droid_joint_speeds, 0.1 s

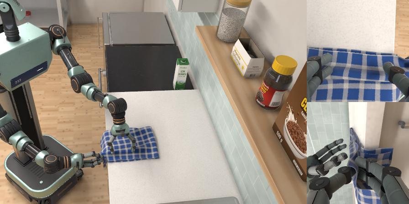R joints 23 0 71 77 -57 99, 677 -51 927, 57 81 -15, -6 -14 -99, 0, tips 0 -8 146, 12 4 147, -12 3 148. L joints 58 -14 48 3 -82 59, 746 40 961, 38 -25 -89, -66 -75 -7, 84, tips 0 51 146, 12 -50 147, -12 -50 147. Torso joints 700. Camera 1348 -702 2194, -38 62 -68, 80 59 9

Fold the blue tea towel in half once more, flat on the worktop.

[0.00, 0.00, 0.00, 0.00, 0.00, 0.00, 1.00, 0.000, 0.000, 0.000, 0.000, 0.000, 0.000, 0.000, 0.000, 0.000, -0.06, -0.02, -0.04, -0.02, 0.09, 0.00, 0.33, 0.000, 0.000, 0.000, 0.000, 0.000, 0.000, 0.000, 0.000, 0.000, 0.000]
